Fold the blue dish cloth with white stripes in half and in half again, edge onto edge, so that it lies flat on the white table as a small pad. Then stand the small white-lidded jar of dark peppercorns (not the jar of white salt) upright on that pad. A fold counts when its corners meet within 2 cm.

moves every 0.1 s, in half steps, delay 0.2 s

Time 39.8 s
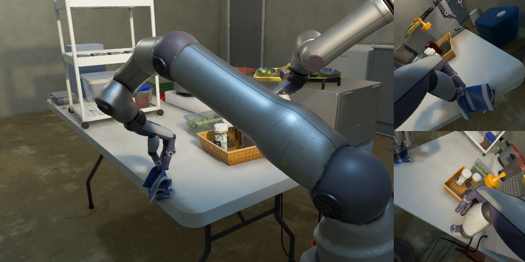C518 R564578495511598483446521582035t517526637i525577638m506577638r486578634 L475600478502600502418503443000t516459637i523445638m505446637r488447634

L527472513500474500500
L532488517500474500500
L529508515501480498500
L519522508
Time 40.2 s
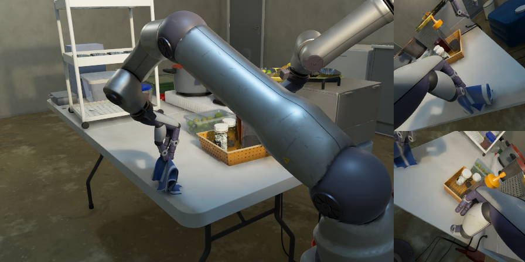C518 R564578494511598483446521582035t517526637i525577638m506577638r486578634 L480593481502600502430503429000t516459637i523445638m505446637r488447634

L508534503500498500500
L502540501
L500540500
L500538500
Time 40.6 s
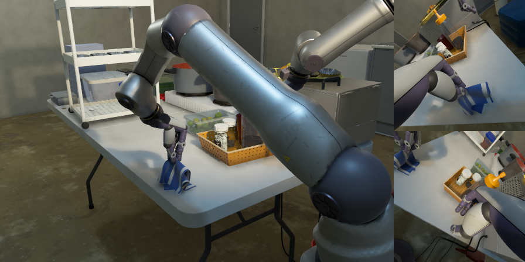C518 R564578495511598483446521582035t517526637i525577638m505577638r486578634 L484598483502600502437503423000t516459637i523445638m505446637r488447634

L500534500
L500532500
L500522500
hold
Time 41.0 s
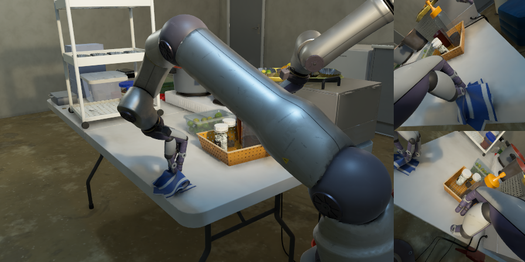C518 R564578495511598483446521582035t517526637i525577638m506577638r486578634 L484606483502600502437503423000t516459637i523445638m506446637r488447634

L500502500
hold
hold
R486506496 Lt503477491i499513495m500504498r500498500
R471514490502498501500 Lt502493497i500499500m500493500r499493500
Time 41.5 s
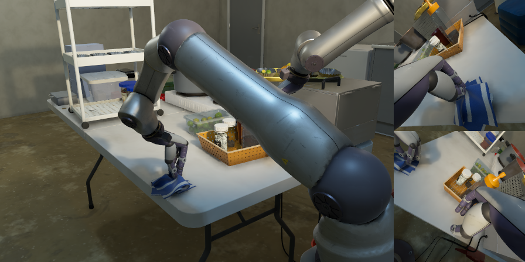C518 R564578495511598483446521582035t517526637i525577638m506577638r486578634 L484609483502600502437503423000t516459637i523445638m505446637r488447634

R453522483503498502500 Lt500511500i501486501m500486500r498481500
R440528479505498503500 L500498500t500517501i502483500m500482501r498479500
R425534476505498503500 L497486498t500518501i502481500m500487500
R415538472507498504500 L495474497t500509500i501488499m500490500r499492500
